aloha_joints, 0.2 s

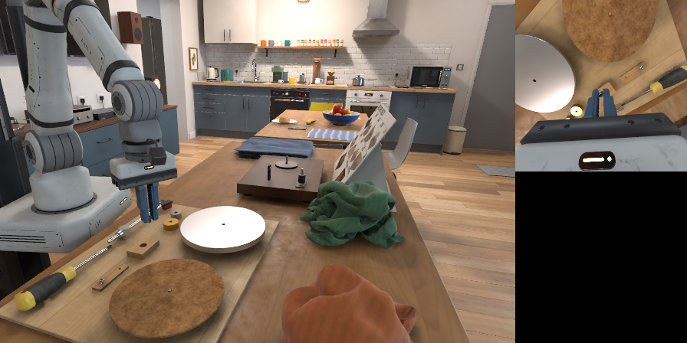R joints 34 13 120 -1 47 12, 408 -241 110, -1 0 -100, -72 -69 1, 8. Torso joints 405. Base. Camera 649 -790 401, -4 94 -33, 100 5 2
[0.601, 0.224, 2.091, -0.009, 0.828, 0.216, 0.07, 0.405, 0.000, 0.000, 0.000]

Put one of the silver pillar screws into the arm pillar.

[0.491, 0.233, 2.053, 0.003, 0.856, 0.396, 0.00, 0.405, 0.000, 0.000, 0.000]
